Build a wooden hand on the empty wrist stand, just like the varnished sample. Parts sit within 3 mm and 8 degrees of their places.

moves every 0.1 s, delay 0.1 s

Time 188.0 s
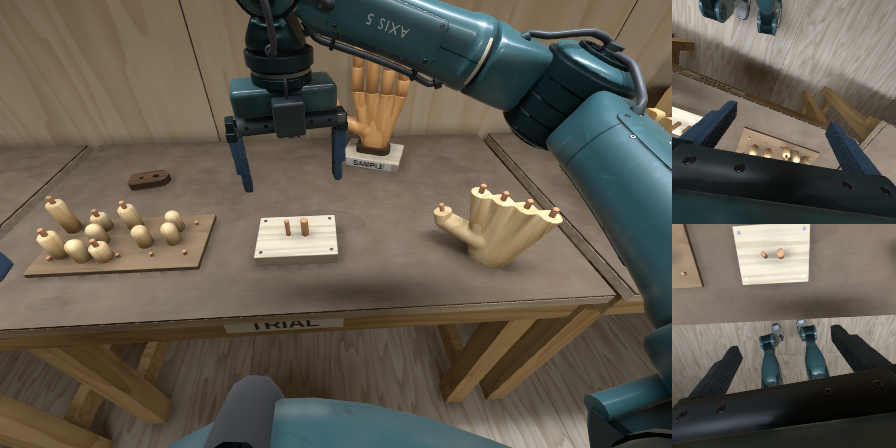C544 R486564334498600501597501522110e557532324 L417554283500600500403500478110e380498218

hold
R500497500 L500497500
R500491500e500491500 L500491500e500491500
R500483500e500482500 L500483500e500482500
R500477500e500478500 L500477500e500478500
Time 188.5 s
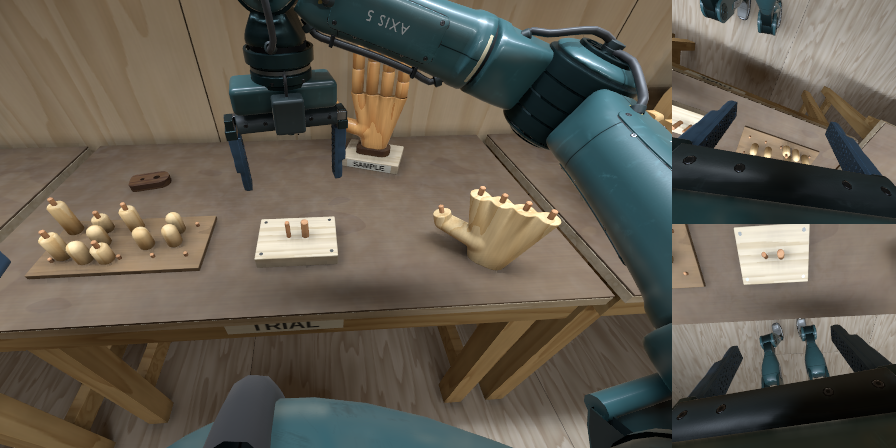C544 R486563334498600501597501522110e557532324 L418553283500600500403500477110e380498218

R500474500e499477500 L500474500e501478500
R500476500e499478500 L500476500e501478500
R500479500e500479500 L500479500e500479500
R500484500e501481500 L500484500e499481500
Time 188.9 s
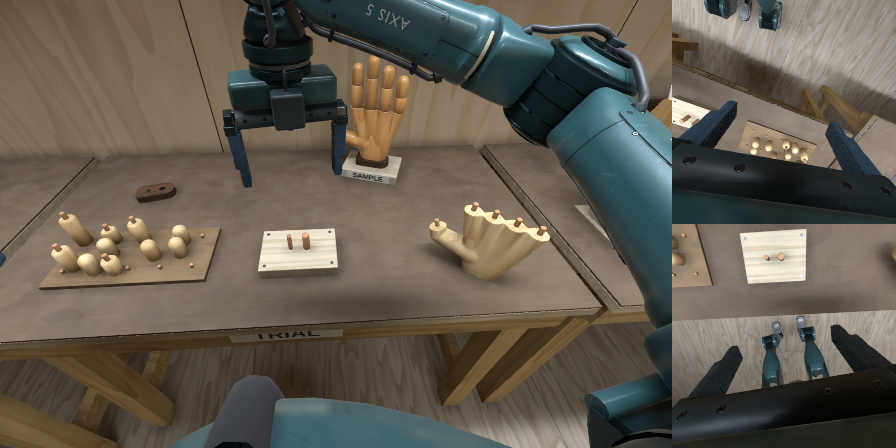C544 R486562334498600501597501522110e556531324 L417552283500600500403500478110e380497218

R500491500e502487500 L500491500e499486501
hold
hold
hold
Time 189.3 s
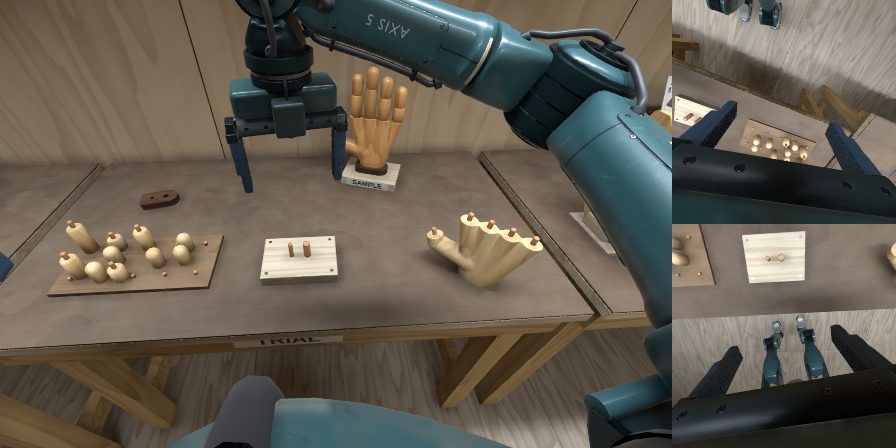C544 R486564334498600501597501522110e557532324 L417554283500600500403500477110e380498218

hold
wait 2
L498499501500499500500
L495499501501496499500
L491498502502494498500
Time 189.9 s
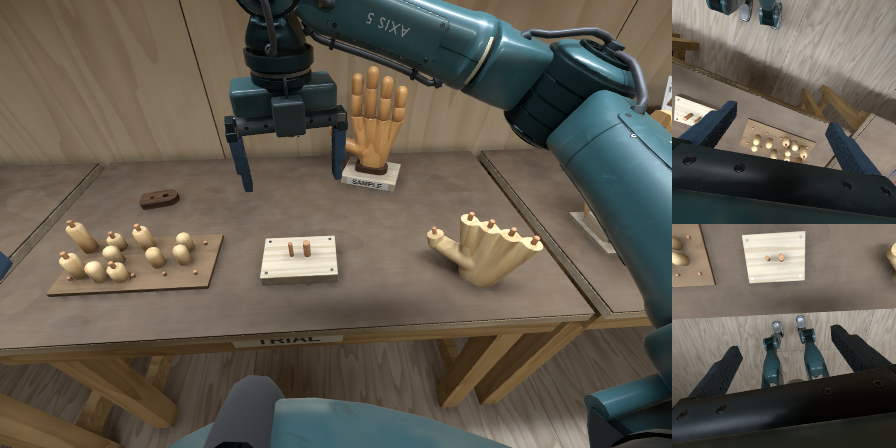C544 R486563334498600501597501522110e557532324 L417554284500600500403500476110e379498217

L488498502502492498500e498503491
L485498503502489498500e499502490
L482497504503487497500e497506488
L479498504504485496500e496509487
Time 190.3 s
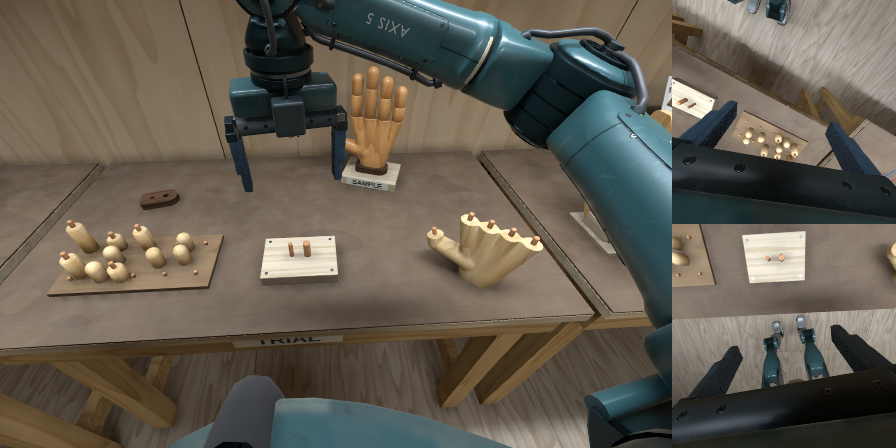C544 R486564334498600501597501522110e557532324 L411553285504600504408505462110e378501213

L476498503504483495500e496510486
L473499502503482494500e495512485
L470501502503481494500e494515485
L468503502503479493500e494517485
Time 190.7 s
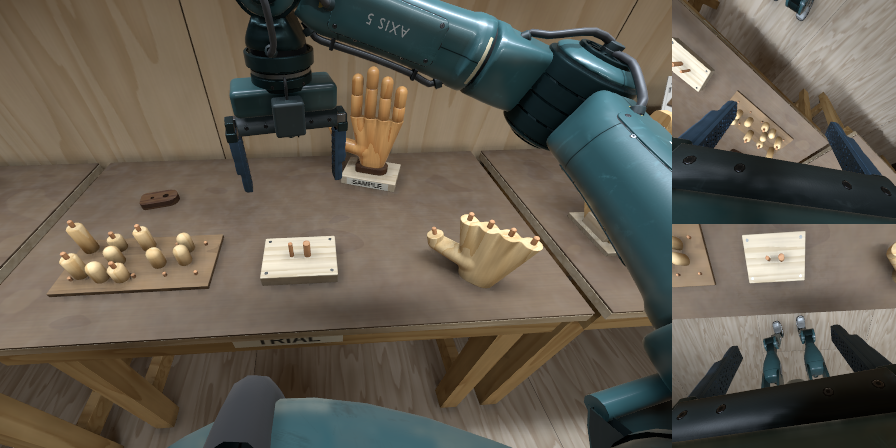C544 R486564334498600501597501522110e557532324 L400552286510599511422515440110e376507206

L467506501503478492500e494519486
L467509500502478491500e493521487
L467513500502478490500e493523489
L467517500501477490500e493525491
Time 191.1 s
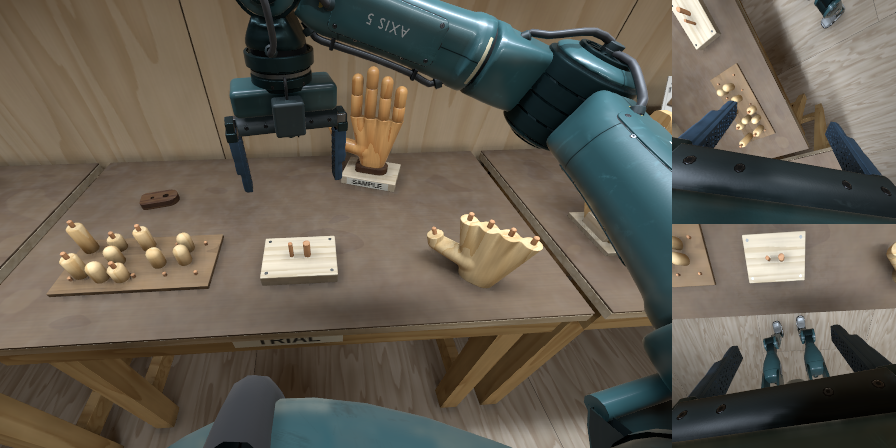C544 R486564334498600501597502522110e557532324 L385556287519596520449527418110e372517200

L469520500500478489500e494525493
L471524501499478489500e494526497
L474528503497479489500e493528501
L478531505496480489500e493527505
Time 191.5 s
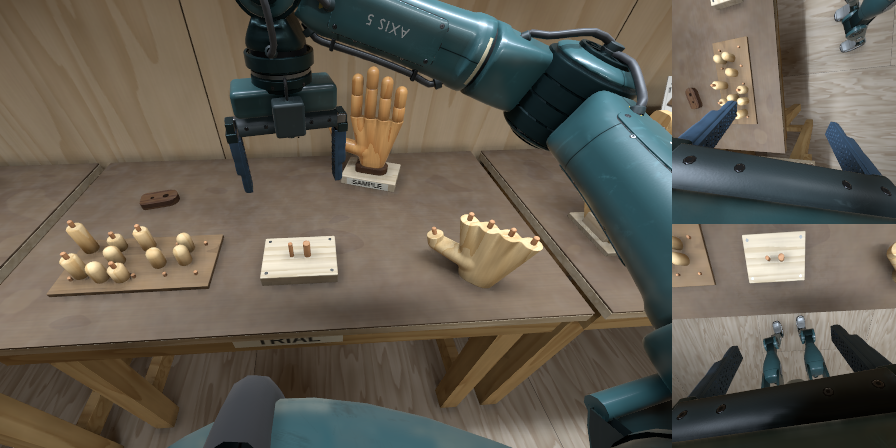C544 R486564334498600501597501522110e557532324 L371565287527592528485532407110e370528199

L481533507495481489500e494525507
L484535509494482489500e494525510
L488536511493484490500e495523514
L491535513492485492500
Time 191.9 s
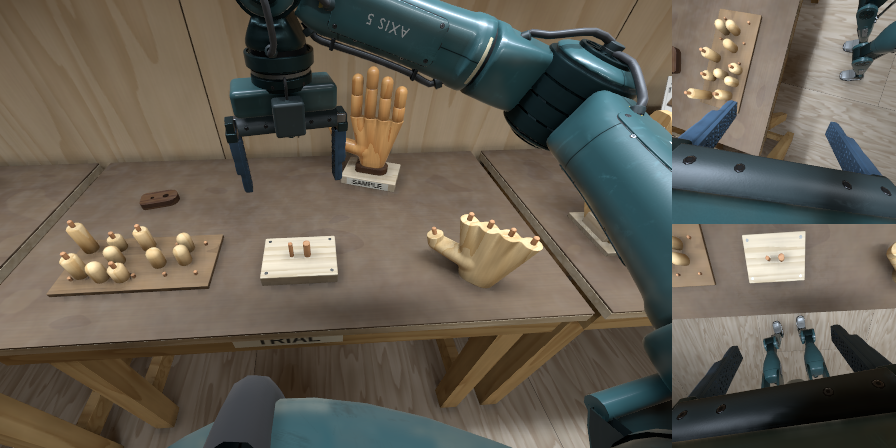C544 R486564334498600501597501522110e557532324 L363580291535589529517524404110e367539204

L494535514491486493500e496520518
Re500498499 L496533515491487495500e497514521
Re500499499 L497530516491488497500e498509523
L496528517490488499500e497507525
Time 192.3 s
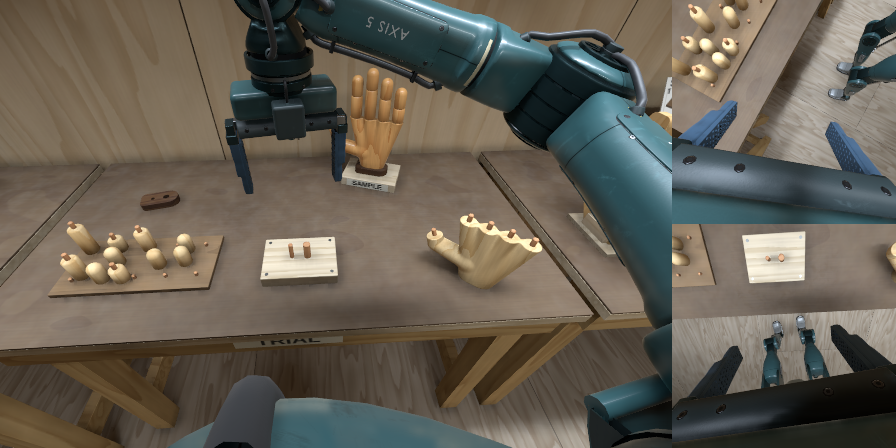C544 R486564334498600501597501522110e557532324 L361596297538589524538509408110e366547214

L496525516489489500500e498504527
L495520514490491502500e500502524
L494516513491491504500e500498523
L492513512491491505500e501495522
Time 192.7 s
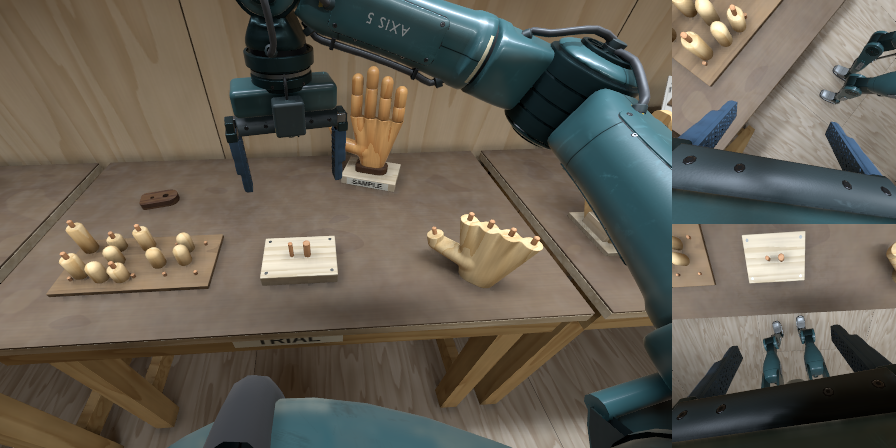C544 R486564334498600501597501522110e557531324 L359606303534593516552495415110e365547225

L489508512492491506500e501493523
L487505510493492507500e502493519
L487501509494493508500e502491517
Re500500500 L486499508494493509500e503489517
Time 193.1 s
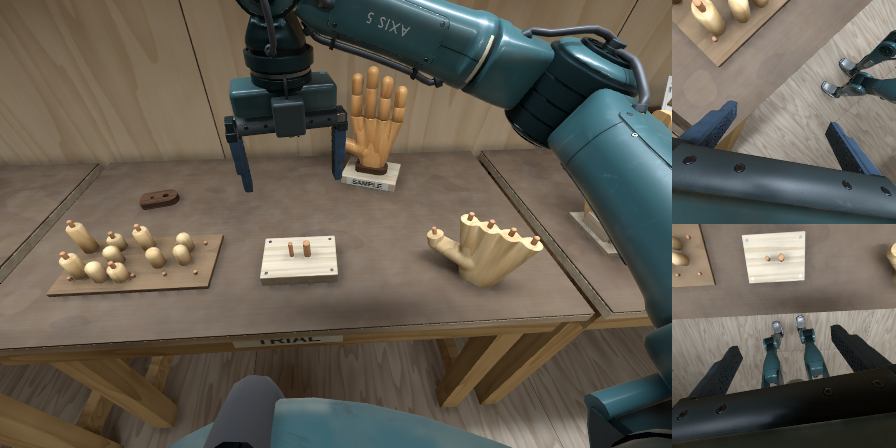C544 R486564334498600501597501522110e557531324 L354609308524597508564491424110e366544234

L485496507495493508500e504489514
L484494505496493508500e503489513
L484493504497494508500e503489510
L486492503497495507500e503490510
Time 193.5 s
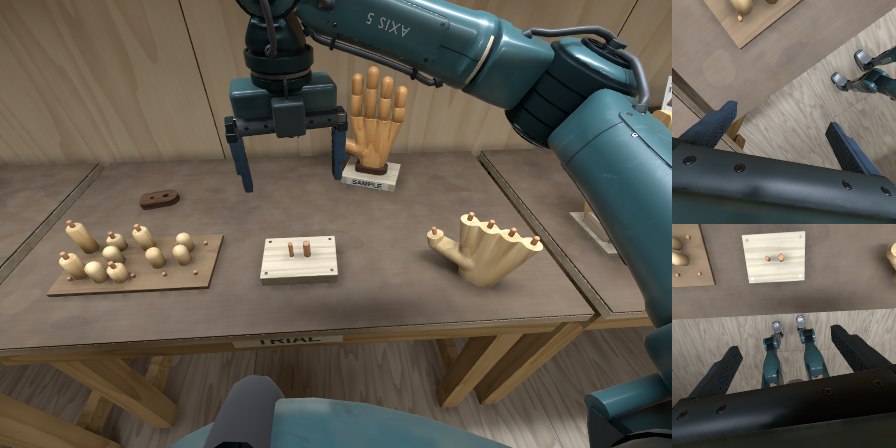C544 R486564334498600501597501522110e557532324 L347607311511599503573494432110e368539240

L488493503498495506500e503491507
L490493502499496505500e502492504
L492494501499497504500
L495496501499498503500
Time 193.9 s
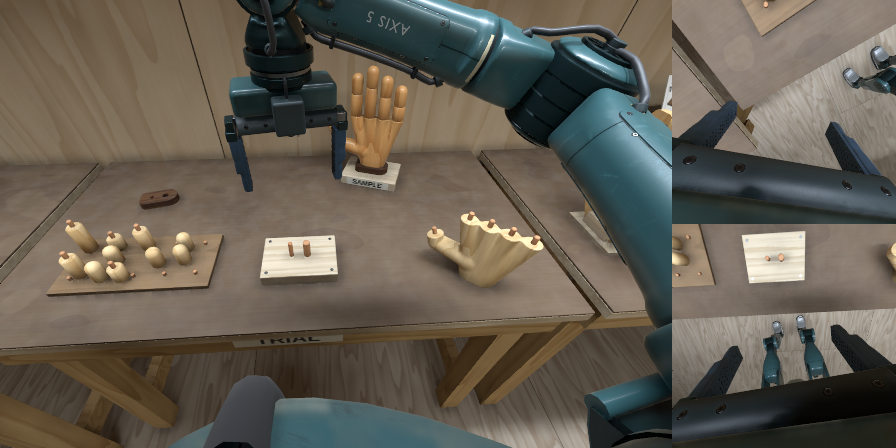C544 R486563334498600501597501522110e557531324 L342603312502600501578499437110e369536243

hold
L499500500
hold
L500500500
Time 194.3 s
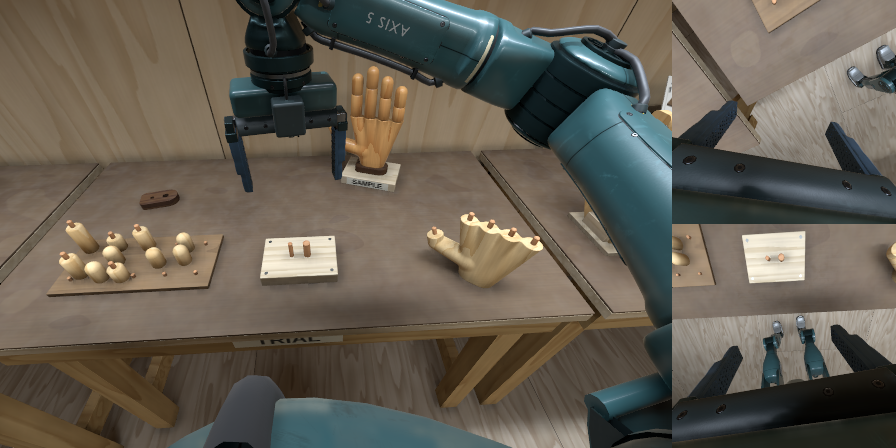C544 R486564334498600501597501522110e557531324 L341603312500600500578500438110e369535243

hold
B500501499
B502503495
B504508488
B507513479
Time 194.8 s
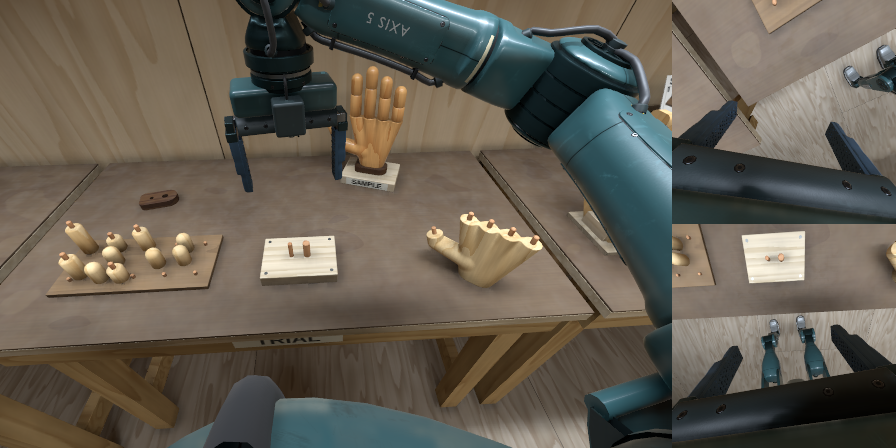C544 R486563334498600501597501522110e557531324 L341603312500600500578500438110e368536244

B509518471
B511522465
B513525459
B516529454
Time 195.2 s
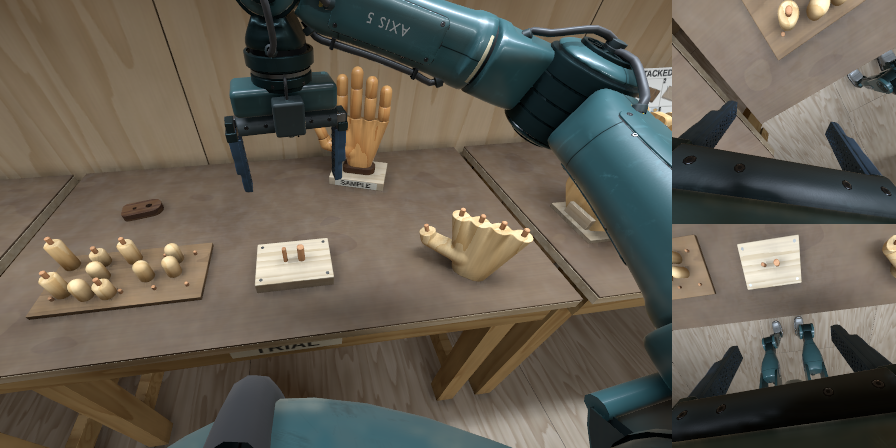C544 R486563334498600501597501522110e557531323 L341603312500600500578500438110e368536246

B517531450
B518533447
B519534444
B519534444
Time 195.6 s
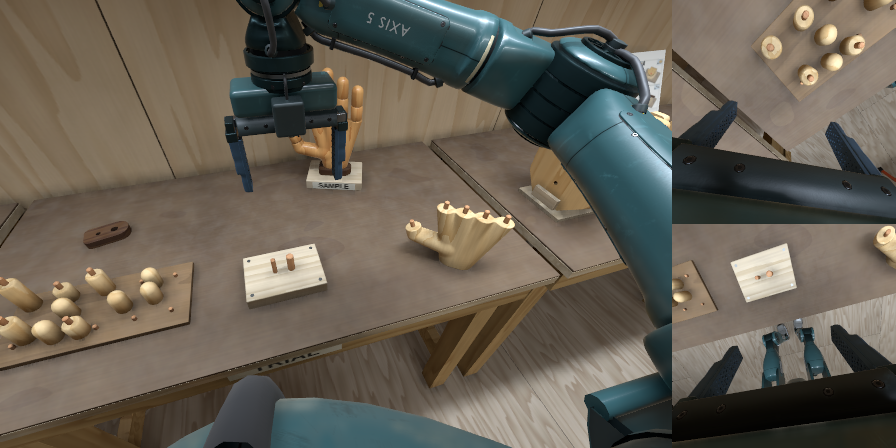C544 R486563334498600501597501522110e557531323 L341603312500600500578500438110e367536247

B519534444
B518534445
B517532448
B516531450
